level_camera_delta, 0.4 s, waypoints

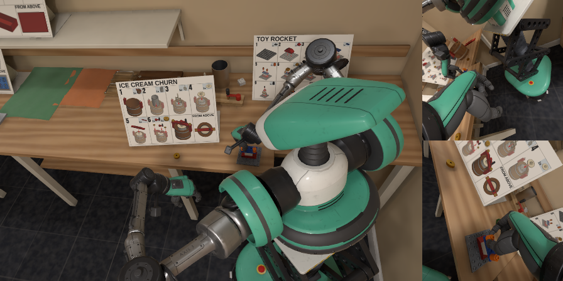R 4 1002 709, 12 99 3, -51 4 86, 2, tips 15 35 124, 16 60 125, 7 45 63, -10 43 56, -22 42 51. L -198 954 455, 0 100 0, -97 0 -26, 29, tips 15 -16 124, 15 -77 125, 6 -43 74, -10 -40 66, -22 -39 59. Base. Camera 1076, -10 79 60, 99 12 0

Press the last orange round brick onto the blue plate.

R500503502500500500498t502519493i503480492m500500500r500500500l501499500 L500500500500500500501t500500500i500500500m500499499r500499499l500500499 B500500501
